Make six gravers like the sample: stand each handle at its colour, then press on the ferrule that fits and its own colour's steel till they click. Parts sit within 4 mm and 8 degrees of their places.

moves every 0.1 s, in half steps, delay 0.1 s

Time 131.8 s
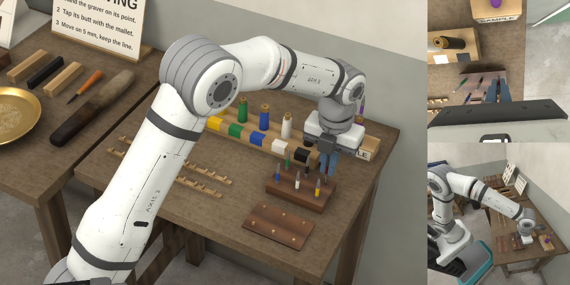C543 R560742493500600500587500450006e495643439

R470396526
R449408542
R432430559
R420456570
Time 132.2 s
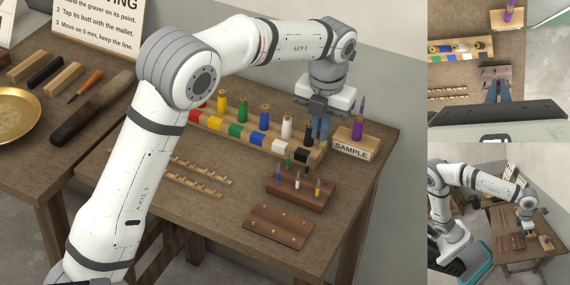C543 R551723501501600500586499450006e487639438

R414478575
R411490578
R409498579
R408504577
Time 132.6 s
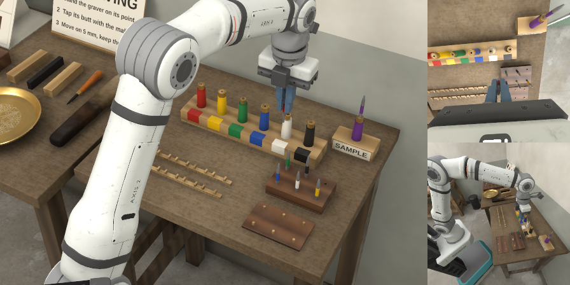C543 R533720516501600500586499450006e480638443

R408506577
R409506579
R409506579
R411506581
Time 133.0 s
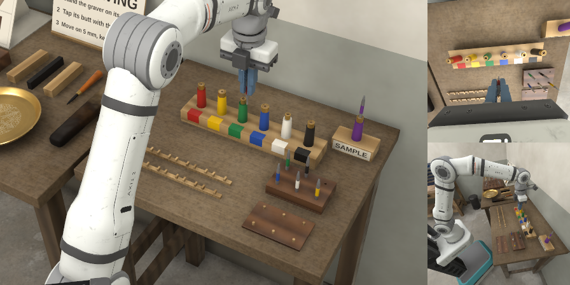C543 R517722531501600500586499450006e476640449

R412506582
R418510583
R426514581
R444518572
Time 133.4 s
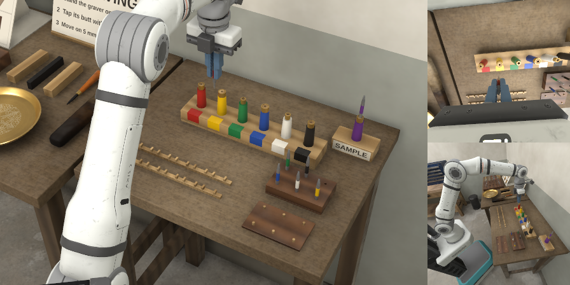C543 R498724549500600500586499450006e469647462

R469520555
R489514534
R498506514
hold
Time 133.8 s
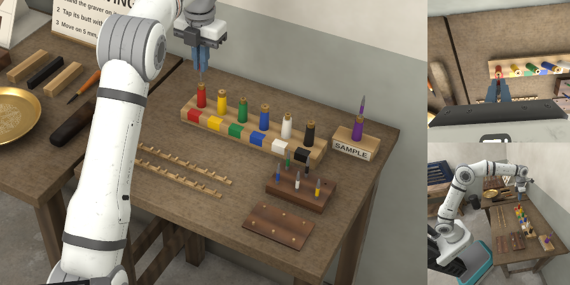C543 R494727557500600500586500450006e469652469

hold
hold
hold
R500502500
R500506500
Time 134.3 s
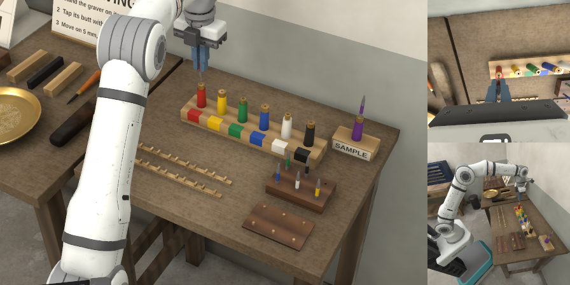C543 R494727557500600500586500450006e469652468

R500510500
R502510499
R500510497
R499512498
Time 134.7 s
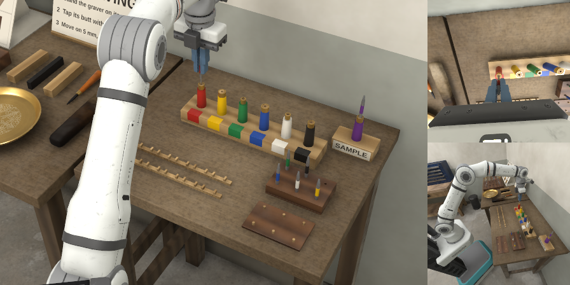C543 R494729557500600500586500450006e469652469

R500512500
R500512500
R500512500
R500512500
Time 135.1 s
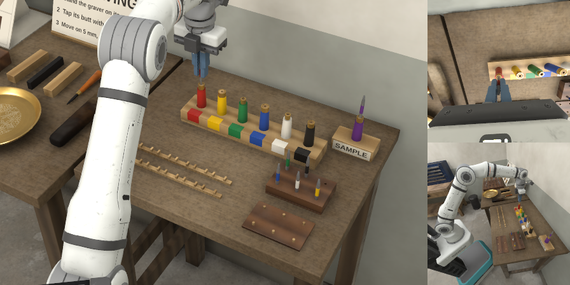C543 R494732557500600500586500450006e469652469

R500512500
R502510499
R500510500
R500512500
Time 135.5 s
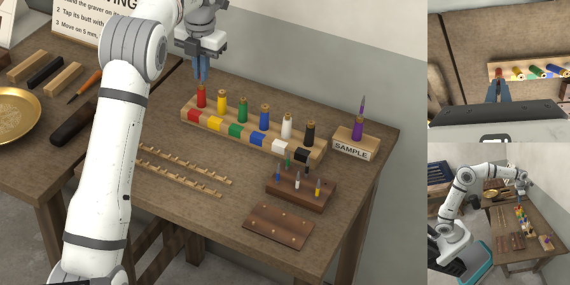C543 R494733557500600500586500450006e469653470

R500514500
hold
R500510500
R500506500
R500502500
R500500500
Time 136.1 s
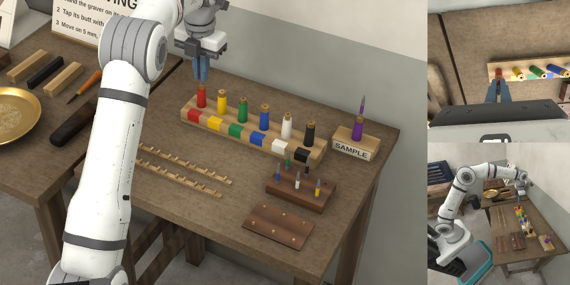C543 R494734557500600500586500450006e469653470

hold
hold
R500500500500500500514
R500500500500500500513
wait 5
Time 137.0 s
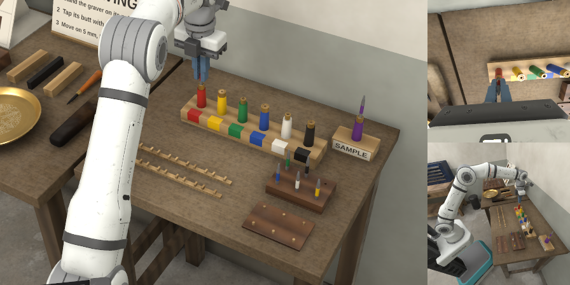C543 R494734557500600500586500450016e469653470

hold
R498498497
R492496483
R481494466
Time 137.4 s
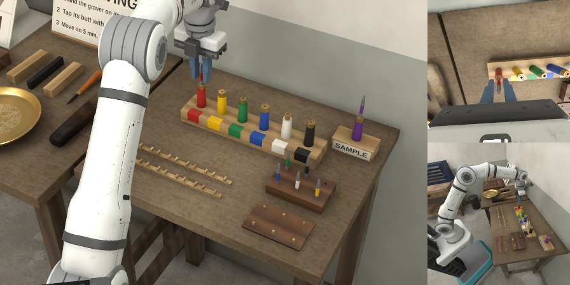C543 R493734556500600500586500450019e469652469

R469490441
R468488424
R493488414
R528494417
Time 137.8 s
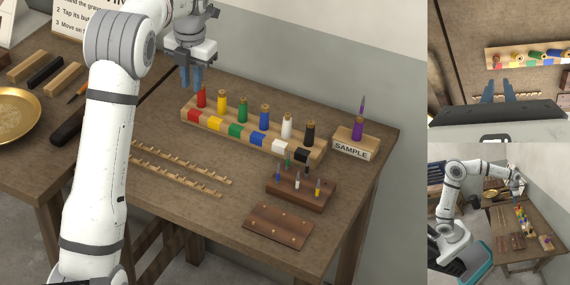C543 R489732542500600501587500450019e465642457

R562500421
R579502423
R586500422
R589500422
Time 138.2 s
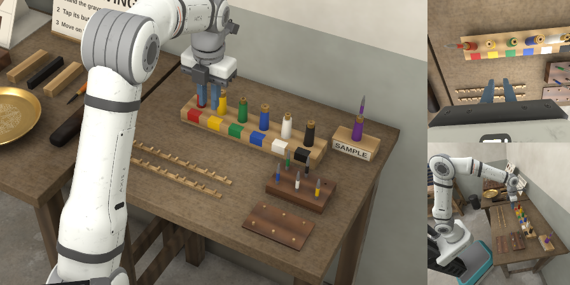C543 R503732526500600501587500450019e469637447

R589502422
R590504424
R589504425
R589502425
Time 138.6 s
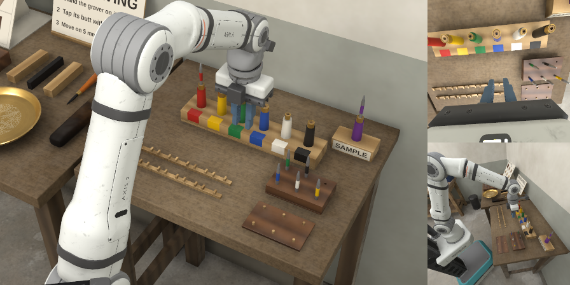C543 R521732511500600500587500450019e475635439

R589502422
R589502422
R589502422
R586504425
